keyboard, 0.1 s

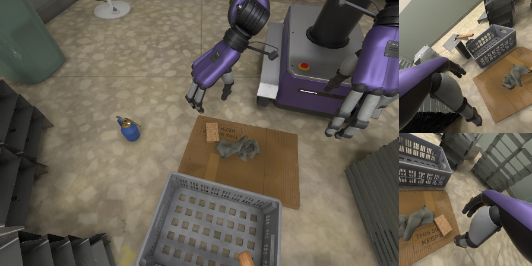R 52 595 538, 3 100 4, -89 5 -45, 94, tips 27 21 218, 41 141 219, 11 141 219, -17 71 115, -37 69 105. L 447 471 396, 0 100 1, 26 0 96, 168, tips 26 19 216, 41 -182 218, 11 -183 219, -17 -70 116, -37 -69 105. Camera 803, 0 85 53, 100 0 0

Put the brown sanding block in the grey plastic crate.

R> d2 f15 s9 k1 e4 x5 thumb 0 -5 0 index 0 3 0 middle 0 3 0 ring -1 0 3 little 1 0 3
